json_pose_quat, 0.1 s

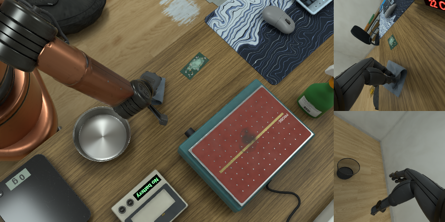R 536 16 993, 0 0 -100, 100 0 0, 81, tips 13 -10 103, 18 89 104, 3 90 105, -11 90 102. L 130 633 772, -2 -4 -100, 93 -37 0, 0, tips 10 -34 106, 14 -43 106, 5 -37 54, -8 -34 49. Camera 558 632 1775, -35 4 -93, -4 100 6
{"right": {"position": [0.536, 0.016, 0.993], "rotation": [0.000, -0.707, -0.708, 0.000], "gripper": 0.081, "thumb": [0.013, -0.010, 0.103], "index": [0.018, 0.089, 0.104], "middle": [0.003, 0.090, 0.105], "ring": [-0.011, 0.090, 0.102]}, "left": {"position": [0.130, 0.633, 0.772], "rotation": [0.013, 0.829, 0.559, -0.018], "gripper": 0.000, "thumb": [0.010, -0.034, 0.106], "index": [0.014, -0.043, 0.106], "middle": [0.005, -0.037, 0.054], "ring": [-0.008, -0.034, 0.049]}}

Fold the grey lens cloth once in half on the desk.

{"left": {"position": [0.131, 0.635, 0.780], "rotation": [0.041, 0.850, 0.521, -0.066], "thumb": [0.014, -0.048, 0.102], "index": [0.016, -0.032, 0.101], "middle": [0.005, -0.038, 0.053], "ring": [-0.008, -0.035, 0.048]}}
